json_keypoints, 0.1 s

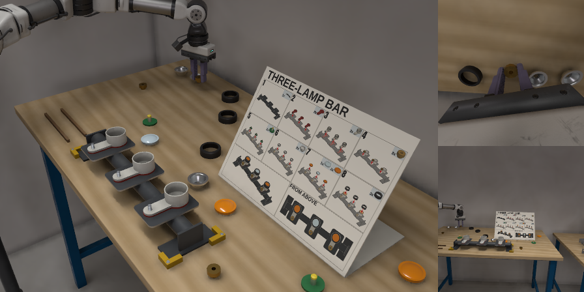R 877 -51 55, 0 0 -100, -29 96 0, 27. Base. Camera 67 -1261 711, 50 68 -54, 80 -60 -1
{"arm": {"points": [876.6, -50.9, 175.2, 883.5, -73.8, 55.2, 869.7, -29.0, 55.1]}, "base": [0.0, 0.0, 0.000]}

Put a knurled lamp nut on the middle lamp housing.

{"arm": {"points": [874.7, -51.8, 176.2, 877.6, -62.0, 56.2, 871.6, -42.7, 56.1]}, "base": [0.1, -0.2, 0.000]}
